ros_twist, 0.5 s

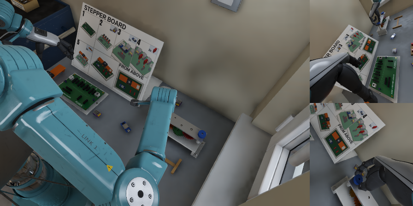R 334 -465 119, 0 0 -100, 100 4 0, 2, tips 1 35 124, 30 60 125, 7 44 70. L 367 -15 180, 0 0 -100, -59 80 0, 96, tips 15 12 123, 21 -106 124, 4 -106 125. Base. Camera -119 -539 786, 57 12 -81, 31 -95 7

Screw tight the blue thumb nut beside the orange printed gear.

right_twist: {linear: {x: 0.000, y: 0.000, z: 0.000}, angular: {x: 0.00, y: 0.00, z: 0.00}}
right_gripper: {position: 0.000}
right_thumb: {thumb_x: 0.016, thumb_y: -0.004, thumb_z: -0.001}
right_index: {index_x: -0.010, index_y: 0.003, index_z: 0.000}
right_middle: {middle_x: 0.000, middle_y: 0.000, middle_z: 0.000}
left_twist: {linear: {x: 0.000, y: 0.000, z: 0.000}, angular: {x: 0.00, y: 0.00, z: 0.00}}
left_gripper: {position: 0.096}
left_thumb: {thumb_x: 0.000, thumb_y: 0.000, thumb_z: 0.000}
left_index: {index_x: 0.000, index_y: 0.000, index_z: 0.000}
left_middle: {middle_x: 0.000, middle_y: 0.000, middle_z: 0.000}
cmd_vel: {linear: {x: 0.000, y: 0.000}, angular: {z: 0.000}}
